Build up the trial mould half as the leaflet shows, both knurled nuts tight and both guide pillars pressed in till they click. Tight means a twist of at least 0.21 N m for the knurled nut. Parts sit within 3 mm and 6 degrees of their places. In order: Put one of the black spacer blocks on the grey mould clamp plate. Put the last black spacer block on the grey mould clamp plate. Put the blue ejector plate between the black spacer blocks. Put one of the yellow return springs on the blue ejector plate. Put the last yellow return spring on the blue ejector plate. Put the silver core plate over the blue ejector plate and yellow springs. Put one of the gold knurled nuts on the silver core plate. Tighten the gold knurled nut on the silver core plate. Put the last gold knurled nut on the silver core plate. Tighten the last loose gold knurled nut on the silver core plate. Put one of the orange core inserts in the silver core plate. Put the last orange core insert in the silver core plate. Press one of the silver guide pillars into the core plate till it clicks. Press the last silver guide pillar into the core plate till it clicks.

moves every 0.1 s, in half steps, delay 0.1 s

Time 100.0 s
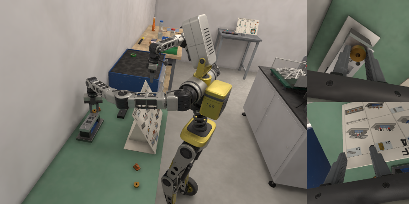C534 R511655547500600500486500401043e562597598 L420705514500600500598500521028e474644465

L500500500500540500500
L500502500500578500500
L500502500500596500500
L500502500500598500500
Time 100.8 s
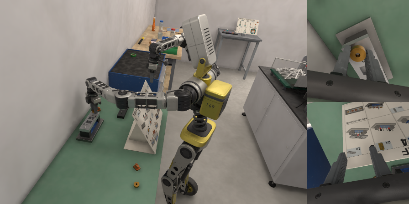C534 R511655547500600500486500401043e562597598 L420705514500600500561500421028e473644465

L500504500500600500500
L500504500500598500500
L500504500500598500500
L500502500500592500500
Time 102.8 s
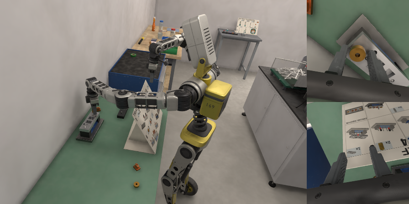C534 R511655547500600500486500401043e562597598 L420705514500600500541500409038e473644465

L500498500500402500500
L500500500500402500500
L501500502500402500500
L501500502500400500500
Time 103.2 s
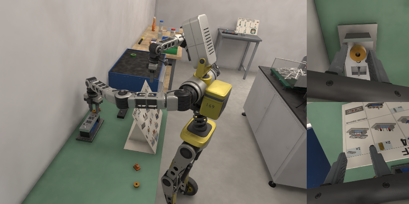C534 R511655547500600500486500401043e562597598 L420705514500600500595500468038e473644465

L500500500500408500462
L500500500500442500500
hold
hold
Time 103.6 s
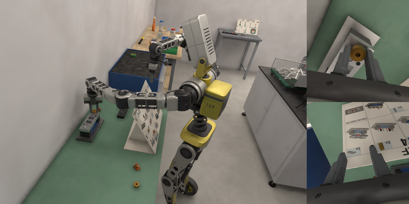C534 R511655547500600500486500401043e562597598 L420705514500600500598500521027e474644465

L500500500500508500500
L498500501500542500500
L498500501500578500500
L498500501500594500500
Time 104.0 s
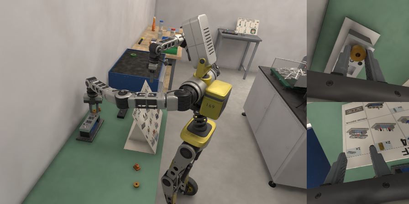C534 R511655547500600500486500401043e562597598 L420705514500600500600500500027e474644466

L498500501500598500500
L500500500500598500500
L500500500500598500500
L500500500500600500500
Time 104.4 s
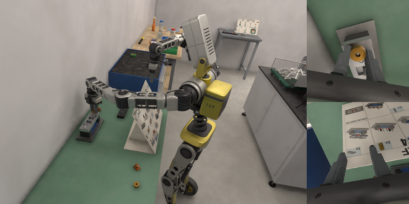C534 R511655547500600500486500401043e562597598 L420705514500600500575500434027e474644466

L500500500500600500500
L500500500500598500500
L500500500500598500500
L500500500500598500500
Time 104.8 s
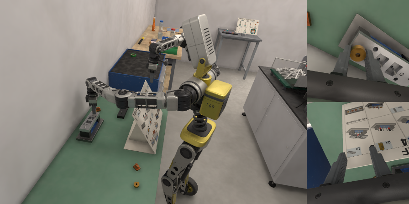C534 R511655547500600500486500401043e562597598 L420705514500600500510500401027e473643465

L500500500500592500500
L500500500500558500500
hold
L502500499500504500500
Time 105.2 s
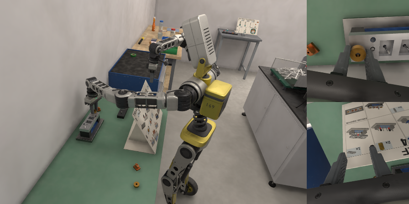C534 R511655547500600500486500401043e562597598 L420705514500600500459500409027e473643466

hold
hold
L500500500500498500515
L500500500500500500511
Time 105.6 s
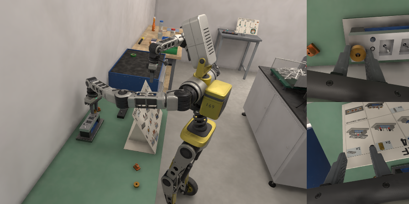C534 R511655547500600500486500401043e562597598 L420705514500600500458500409027e473643465

L502500499500500500500
hold
L499500498500492500500
L500500500500460500500
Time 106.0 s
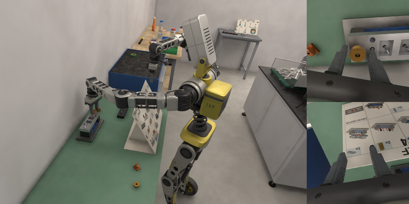C534 R511655547500600500486500401043e562597598 L420705514500600500459500409038e473643465

L501500502500422500500
L501500502500404500500
L500500500500402500500
L498500501500402500500
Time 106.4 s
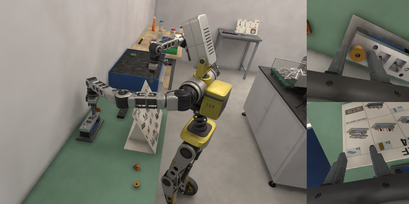C534 R511655547500600500486500401043e562597598 L420705514500600500514500401038e473643465

L498500501500402500500
L500500500500402500500
L500500500500402500500
L500500500501402502500
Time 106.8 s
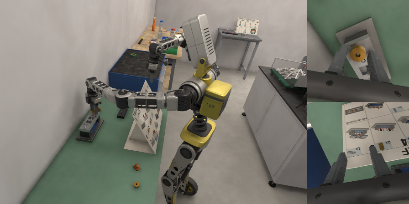C534 R511655547500600500486500401043e562597598 L420705514500600499571500429038e474644466

L501500502501402502500
L500500500500400500500
L500500500500408500462
L500500500500442500500
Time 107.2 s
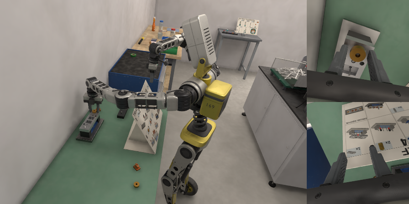C534 R511655547500600500486500401043e562597598 L420705514500600500600500505038e474644466

hold
hold
L500500500500508500500
L500500500500542500500
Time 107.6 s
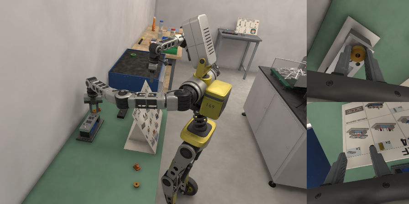C534 R511655547500600500486500401043e562597598 L420705514500600500598500521026e474644466

L500500500500578500500
L500500500500594500500
L499500498500598500500
L499500498500598500500
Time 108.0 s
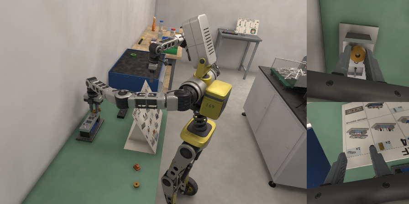C534 R511655547500600500486500401043e562597598 L420705514500600500596500474026e474644466

L499500498500598500500
L499500498500598500500
L499500498500598500500
L500500500500600500500
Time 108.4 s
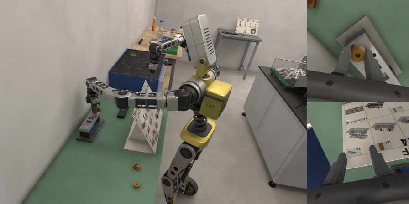C534 R511655547500600500486500401043e562597598 L420705514500600500546500411026e473644465

L500500500500600500500
L498500501500598500500
L498500501500592500500
L498500501500558500500
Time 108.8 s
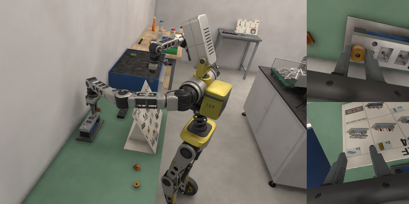C534 R511655547500600500486500401043e562597598 L420705514500600500474500403026e473643465

hold
hold
L498500501500500500500
hold
L498500501500500500515
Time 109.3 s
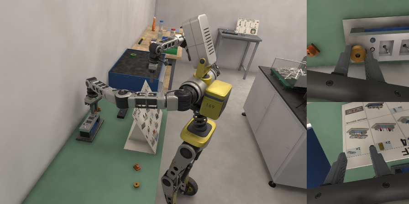C534 R511655547500600500486500401043e562597598 L420705514500600500458500409026e473643465

L498500501500500500512
hold
L498500501500498500500
hold
hold
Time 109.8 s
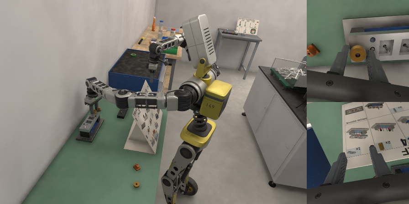C534 R511655547500600500486500401043e562597598 L420705514500600500458500409038e473643465

L500500500500492500500
L502500499500458500500
L502500499500422500500
L500500500500406500500
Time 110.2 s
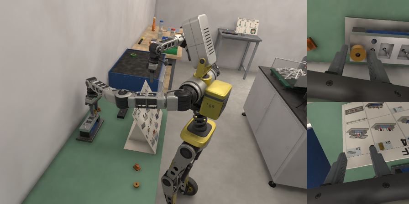C534 R511655547500600500486500401043e562597598 L420705514500600500478500402038e473643465

L500500500500402500500
L500500500500402500500
L500500500500402500500
L500500500500400500500
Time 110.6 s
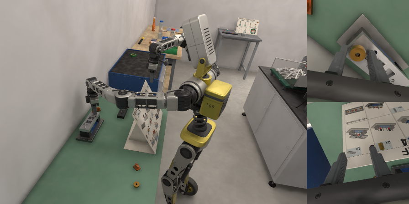C534 R511655547500600500486500401043e562597598 L420705514499600500549500413038e473644465

L501500502500400500500
L500500500500402500500
L500500500500402500500
L500500500500402500500
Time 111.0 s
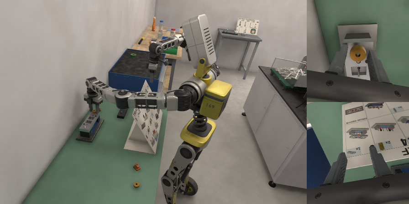C534 R511655547500600500486500401043e562597598 L420705514500600499595500469038e474644466

L500500500500408500462
L500500500500442500500
hold
hold
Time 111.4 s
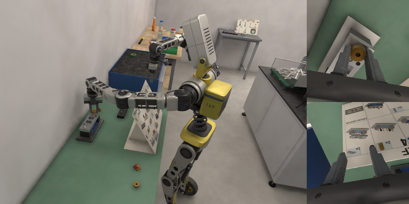C534 R511655547500600500486500401043e562597598 L420705514500600499598500521027e474644466

L500500500500508500500
L500500500500542500500
L501500502500578500500
L501500502500594500500
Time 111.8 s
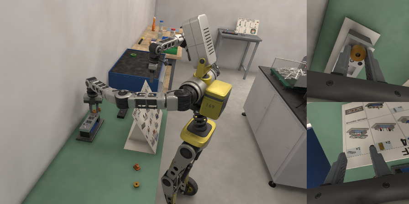C534 R511655547500600500486500401043e562597598 L420705514500600499600500508027e474644466

L501500502500598500500
L501500502500598500500
L501500502502598499500
L501500502502600499500
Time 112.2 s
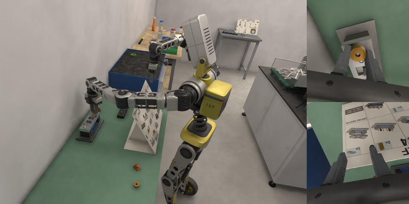C534 R511655547500600500486500401043e562597598 L420705514500600499575500434027e473644466

L503500501500600500500
L501500502500598500500
L501500502500598500500
L500500500500598500500
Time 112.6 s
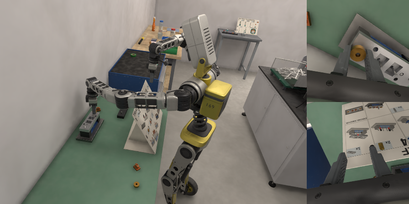C534 R511655547500600500486500401043e562597598 L420705514499600500511500401027e473644465

L500500500500592500500
L500500500500558500500
hold
L500500500500504500500
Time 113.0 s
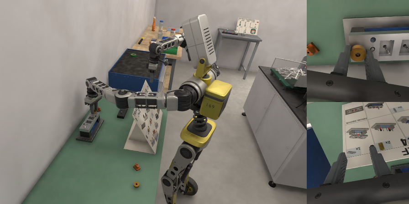C534 R511655547500600500486500401043e562597598 L420705514499600500459500409027e473643465

hold
hold
L500500500500500500515
L500500500500500500511
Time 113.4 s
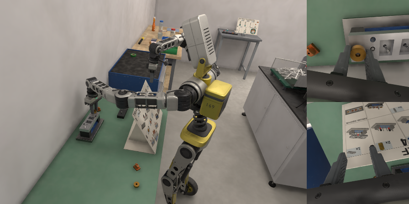C534 R511655547500600500486500401043e562597598 L420705514499600500458500409027e473643465

hold
hold
L500500500500492500500
L500500500500458500500
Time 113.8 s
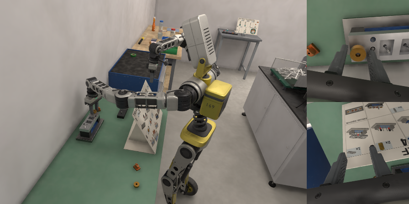C534 R511655547500600500486500401043e562597598 L420705514499600500458500409038e473643465

L500500500500422500500
L500500500500406500500
L500500500500402500500
L500500500502400499500
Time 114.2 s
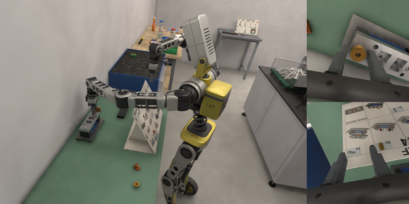C534 R511655547500600500486500401043e562597598 L420705514499600500514500401038e473644465

L500500500502402499500
L499502498500402500500
L500502500500402500500
L500500500500402500500
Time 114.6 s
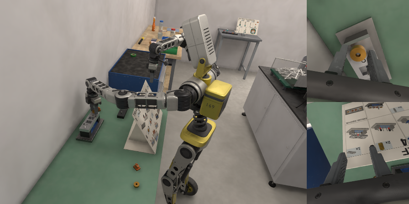C534 R511655547500600500486500401043e562597598 L420705514500600500577500436038e474644466

L500500500500402500500
L500500500500400500500
L502500499500408500462
L502500499500442500500
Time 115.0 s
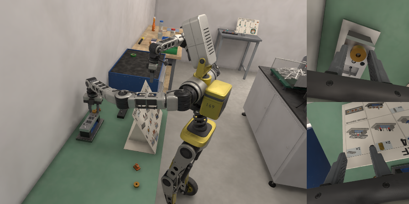C534 R511655547500600500486500401043e562597598 L420705514500600500600500505036e474644466

L500500500
hold
L500500500500508500500
L500500500500542500500
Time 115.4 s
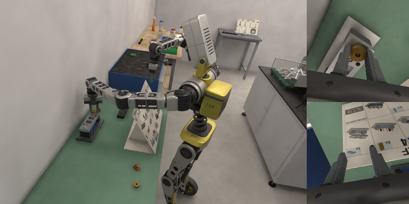C534 R511655547500600500486500401043e562597598 L420705514500600500598500521028e474644466

L500500500500578500500
L500500500500594500500
L500502500500598500500
L500500500500598500500
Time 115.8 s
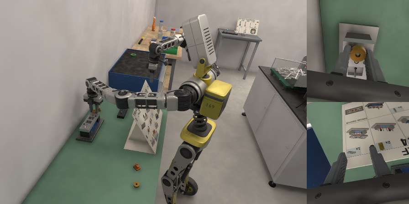C534 R511655547500600500486500401043e562597598 L420705514500600500594500465028e474644465

L500500500500598500500
L500500500500598500500
L500500500500600500500
L500500500500600500500
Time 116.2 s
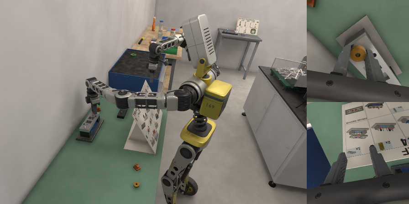C534 R511655547500600500486500401043e562597598 L420705514500600500546500411028e474644466

L500500500500598500500
L500500500500598500500
L500500500500592500500
L500500500500558500500
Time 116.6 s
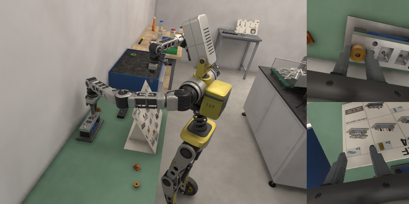C534 R511655547500600500486500401043e562597598 L420705514500600500474500403028e473644466

hold
L500500500500504500500
hold
hold
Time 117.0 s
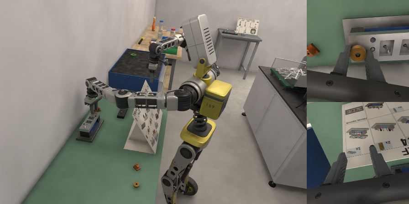C534 R511655547500600500486500401043e562597598 L420705514500600500458500409028e473644466

L500500500500500500514
L500500500500500500510
hold
hold
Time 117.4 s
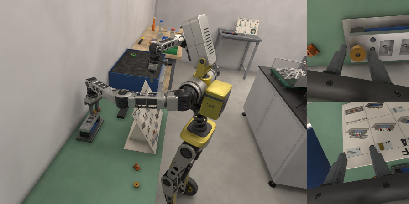C534 R511655547500600500486500401043e562597598 L420705514500600500458500409038e473644466

L500500500500492500500
L500500500500458500500
L500500500500422500500
L500500500500406500500
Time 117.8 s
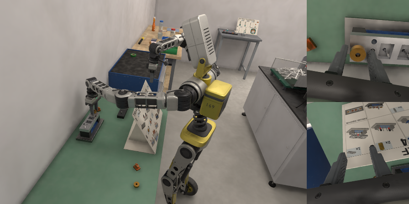C534 R511655547500600500486500401043e562597598 L420705514500600500478500402038e473644466

L500500500500402500500
L500500500500402500500
L500500500500402500500
L500500500500400500500
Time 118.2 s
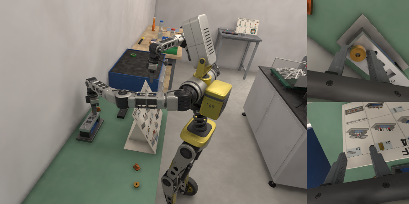C534 R511655547500600500486500401043e562597598 L420705514500600500549500413038e474644466

L500500500500400500500
L500500500500402500500
L501498502500402500500
L501498502500402500500
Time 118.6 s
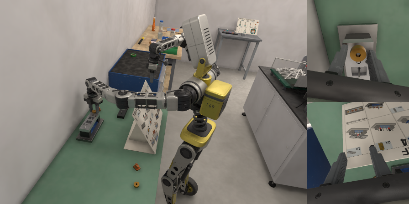C534 R511655547500600500486500401043e562597598 L420705514500600500595500469038e474644466

L500500500500408500462
L500502500500442500500
L500500500
hold
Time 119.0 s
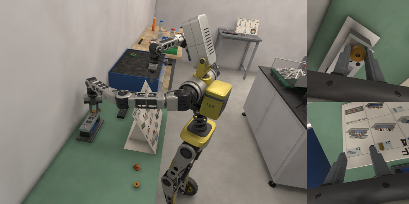C534 R511655547500600500486500401043e562597598 L420705514500600500598500521027e474644466

L500500500500508500500
L499500498500542500500
L499500498500578500500
L499500498500594500500
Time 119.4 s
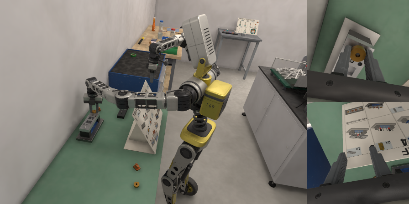C534 R511655547500600500486500401043e562597598 L420705514500600500600500500026e474644466

L499500498500598500500
L499500498500598500500
L499500498500598500500
L499500498500598500500
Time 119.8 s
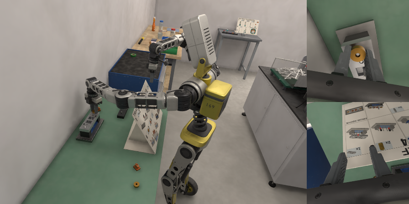C534 R511655547500600500486500401043e562597598 L420705514500600500575500433026e474644466

L499500498500598500500
L500500500500598500500
L500502500500598500500
L500500500500600500500
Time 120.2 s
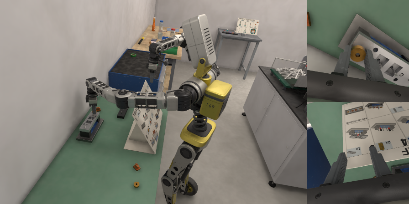C534 R511655547500600500486500401043e562597598 L420705514500600500511500401026e473644466

L499500498500592500500
L500500500500558500500
hold
hold
